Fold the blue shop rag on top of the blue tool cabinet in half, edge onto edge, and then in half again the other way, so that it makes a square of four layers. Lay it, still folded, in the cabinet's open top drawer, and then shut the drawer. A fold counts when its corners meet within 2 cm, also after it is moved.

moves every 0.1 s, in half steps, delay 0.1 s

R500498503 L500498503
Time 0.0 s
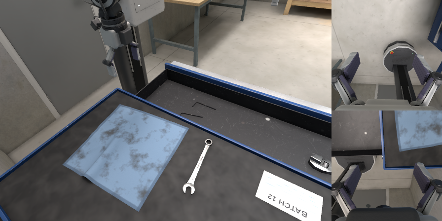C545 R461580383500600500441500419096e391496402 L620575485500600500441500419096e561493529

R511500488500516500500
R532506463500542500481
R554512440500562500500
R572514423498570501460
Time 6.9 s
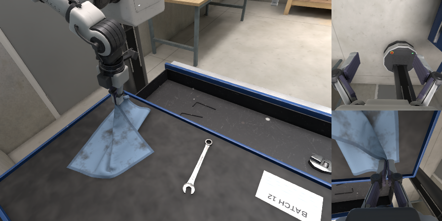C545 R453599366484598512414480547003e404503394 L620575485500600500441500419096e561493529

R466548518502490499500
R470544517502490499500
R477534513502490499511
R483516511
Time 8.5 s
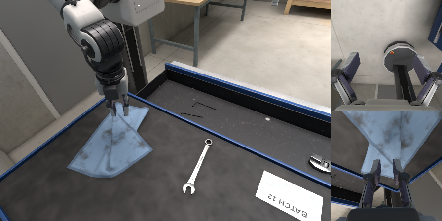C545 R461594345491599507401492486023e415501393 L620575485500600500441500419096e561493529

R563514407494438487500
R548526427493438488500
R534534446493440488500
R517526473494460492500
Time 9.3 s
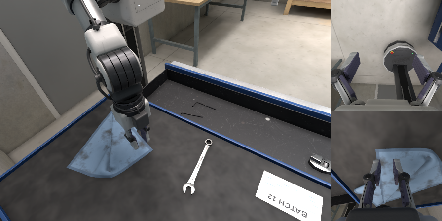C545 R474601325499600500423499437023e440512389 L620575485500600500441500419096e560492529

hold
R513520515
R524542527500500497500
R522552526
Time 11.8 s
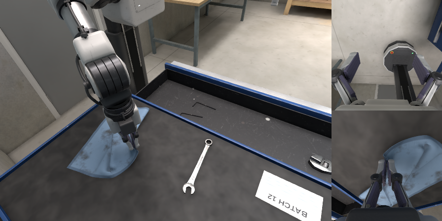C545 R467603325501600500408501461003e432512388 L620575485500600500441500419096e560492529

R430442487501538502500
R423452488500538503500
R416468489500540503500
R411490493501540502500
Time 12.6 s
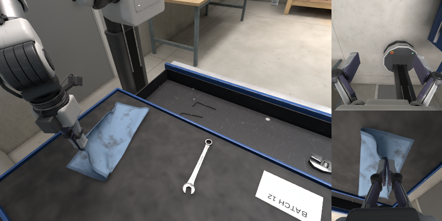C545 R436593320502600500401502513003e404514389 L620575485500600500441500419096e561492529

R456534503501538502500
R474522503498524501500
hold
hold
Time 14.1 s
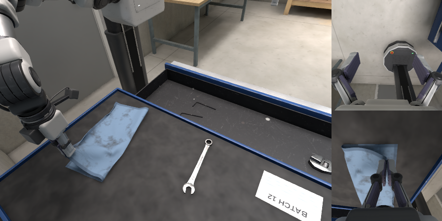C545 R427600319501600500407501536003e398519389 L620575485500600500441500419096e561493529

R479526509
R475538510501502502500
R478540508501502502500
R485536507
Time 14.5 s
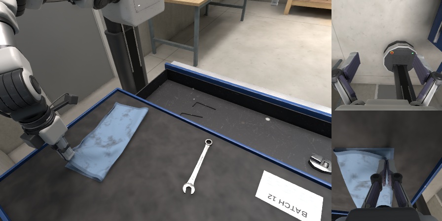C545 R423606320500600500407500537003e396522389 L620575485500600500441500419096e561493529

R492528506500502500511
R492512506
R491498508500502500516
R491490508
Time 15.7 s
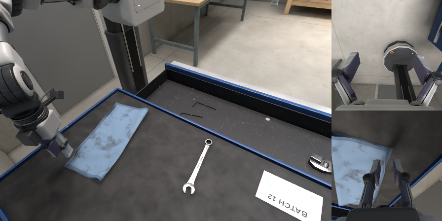C545 R422600320500600500400500503027e393522390 L620575485500600500441500419096e561493529

R534466485500424500500
R542480481500422500500
R542496479500422500500
R536512481500422500500
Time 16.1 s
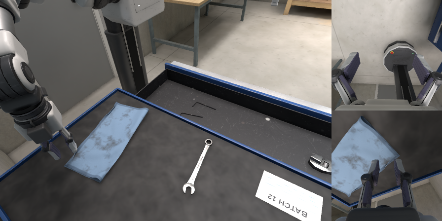C545 R429595316500600501412500452029e403517388 L620575485500600500441500419096e561493529

R530524486499422498500
R521526491499424498500
R515520496499428498500
R506510501499452498500
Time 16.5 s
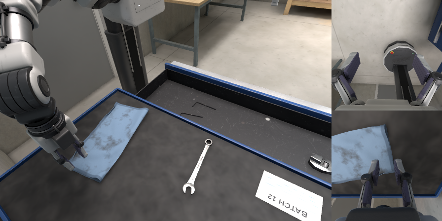C545 R435600312499600501448501415029e415520385 L620575485500600500441500419096e561492529

hold
hold
R499496506
hold
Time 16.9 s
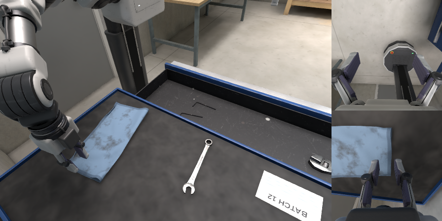C545 R435601312500600501461501408029e416521385 L620575485500600500441500419096e561492529

R498510504
R494532505500504500500
R489548506498508501500
R489548506498510501500
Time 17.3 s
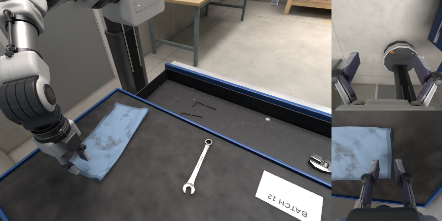C545 R435605312500600501460501408029e417522384 L620575485500600500441500419096e561492529

R494538505
R497528505499504498500
R501518507499502498490
R502506512
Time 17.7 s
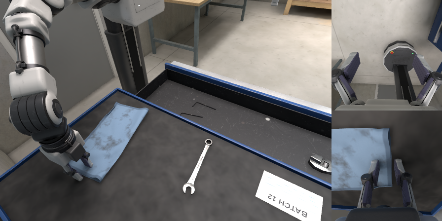C545 R434613312500600500456500410029e418526383 L620575485500600500441500419096e561492529

R503506513500500500481
R503506513
R503504513500500500494
R504504515500500500495
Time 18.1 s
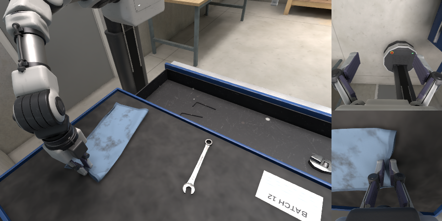C545 R435613314500600500456500410007e417526384 L620575485500600500441500419096e561493529

R503504513
R500502510
hold
hold
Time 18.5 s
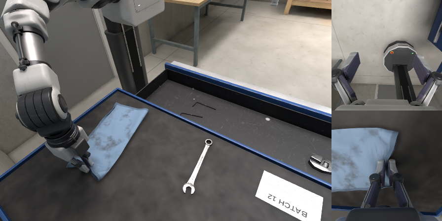C545 R435613315500600500456500410006e415524384 L620575485500600500441500419096e561493529

hold
R503484513
R507464525500498500500
R514442535498498501490
R516430544
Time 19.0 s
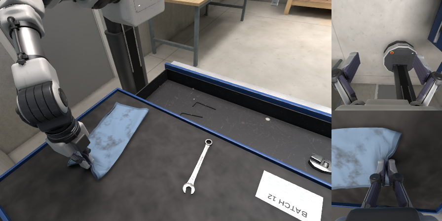C545 R437609318500600500457500410004e413521385 L620575485500600500441500419096e561493529

R520426553
R525428562503498500500
R530438571
R533450579503498500500
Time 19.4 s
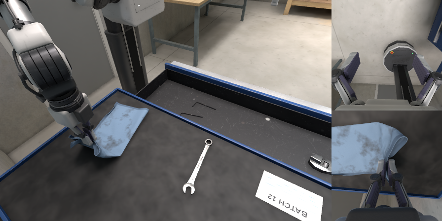C545 R441595328500600499458499409004e402513390 L620575485500600500441500419096e561493529

R537464586
R538478590
R539492592502498499500
R537506589
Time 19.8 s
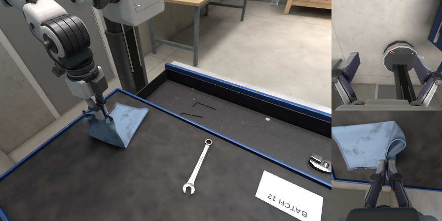C545 R449589344499600499458499409004e394509394 L620575485500600500441500419096e561493529

R531526578503498500500
R523544566
R516546551503498500500
R512536540
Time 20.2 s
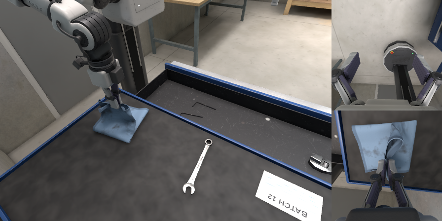C545 R454594356499600499459499409004e393508395 L620575485500600500441500419096e561493529

R507520525
hold
hold
hold
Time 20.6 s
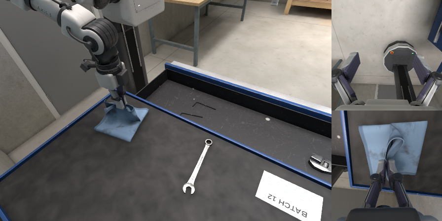C545 R456599361499600500460500408004e394509394 L620575485500600500441500419096e561493529

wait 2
R503512516
R507526528
R512538540
R516538541
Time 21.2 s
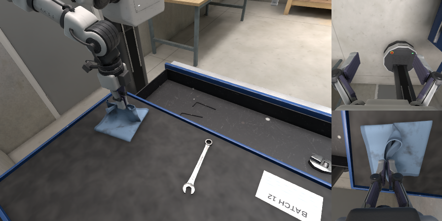C545 R457602363499600500460500408004e395509393 L620575485500600500441500419096e561493529

R513534538500502497500
R510526531500502497510
R505512522
R504500515500500500508
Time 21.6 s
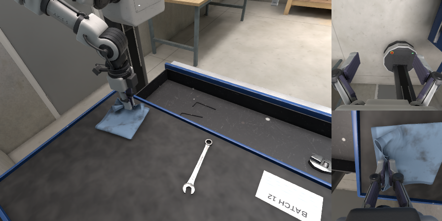C545 R460609370500600500459500409011e400509392 L620575485500600500441500419096e561493529

R502490512
R500482510500500500506
R498466504
R494448492500498500506
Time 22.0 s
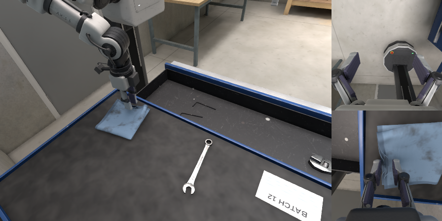C545 R461609372500600500459500409024e400507393 L620575485500600500441500419096e561493529

R480432460
R463432424500498500500
R449458397
R446496389500498500500
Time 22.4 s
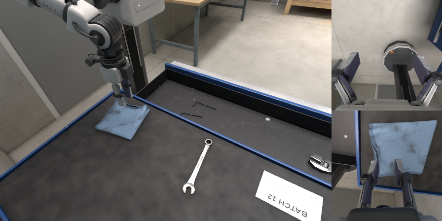C545 R458597364500600500460500408030e393508395 L620575485500600500441500419096e561493529

R455524407
R470532434
R483522470497498503500
R492506491
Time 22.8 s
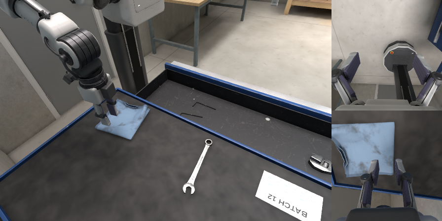C545 R449600346501600501461501408030e394512392 L620575485500600500441500419096e561493529

hold
hold
hold
R489522509500502500500
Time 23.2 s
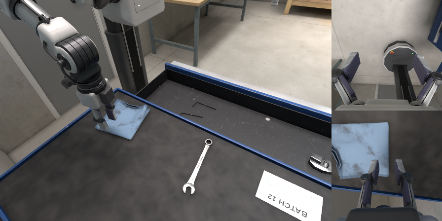C545 R449601344500600500462500408030e395513392 L620575485500600500441500419096e561492529

R483544517500504500500
R483554517500504500500
R489546509499504498500
R495536507
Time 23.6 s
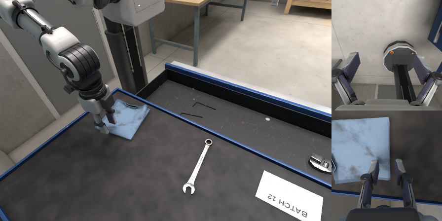C545 R446608346500600500460500408030e392517391 L620575485500600500441500419096e561493529

R499526506
R504512515
R507508521498500501489
R507506521
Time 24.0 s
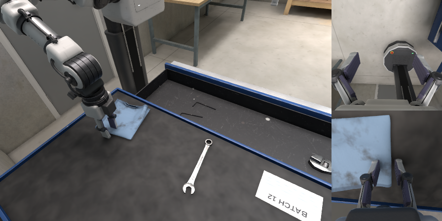C545 R446613346501600500459500409030e393519390 L620575485500600500441500419096e561493529

R506504516500500500490
R504504515500500500490
R503504516500502500491
R503504516500500500493
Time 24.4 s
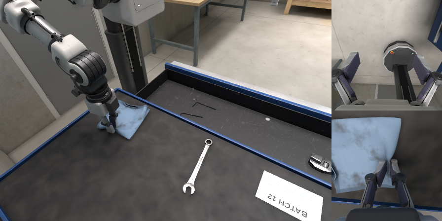C545 R448613350500600500459500409012e393518391 L620575485500600500441500419096e561493529

R503504516500500500494
R502504512500500500495
R499504508
hold
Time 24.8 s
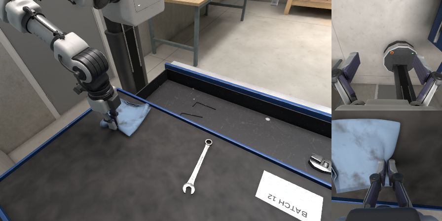C545 R449613352500600499459499409004e393518391 L620575485500600500441500419096e561493529

hold
R499480506
R499454506500500500490
R499422506500496500500
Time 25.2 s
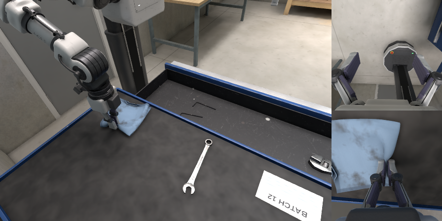C545 R449612352500600500458500409003e392518391 L620575485500600500441500419096e561493529

R502400506501492502500
R516388510505480506500
R534382513508470509500
R558390520509462511500
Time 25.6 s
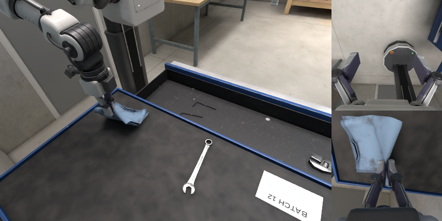C545 R450595352499600500464500407003e390512394 L620575485500600500441500419096e561493529

R577404527510460510500
R591430542511460507500
R600452555512462505500
R601476567514462504500
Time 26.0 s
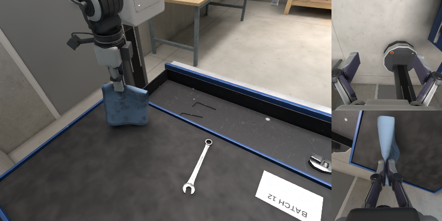C545 R464576357490599505489504401003e412490400 L621575485500600500441500419096e561493529

R604492573514462504500
R601504575515462503500
R602506577515462503500
R602508577517462502500
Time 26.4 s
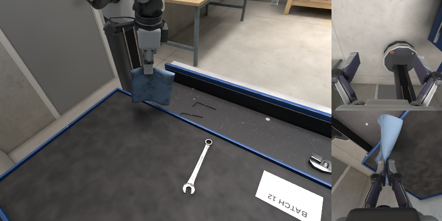C545 R484574370483598511515513402003e439481408 L620575485500600500441500419096e560492529

R601512575517462502500
R597528571517464502500
R592548562517464502500
R578576547518464500500
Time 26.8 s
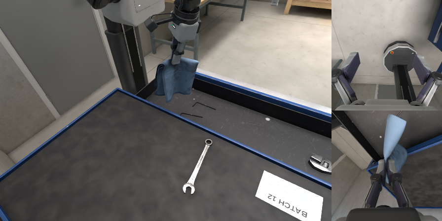C545 R502576383478596515536523409003e464482418 L620575485500600500441500419096e560492529

R564596530520462499500
R546604519520464499500
R534598511520464499500
R522576505520464499500
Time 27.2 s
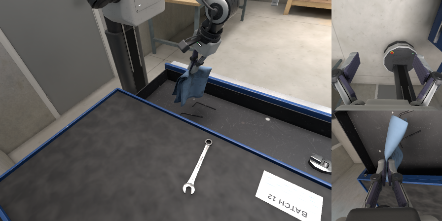C545 R518594392470593521559536427003e484497421 L621575485500600500441500419096e560492529

R514554501519468498500
R507530502512480498500
hold
R498500501500498500500
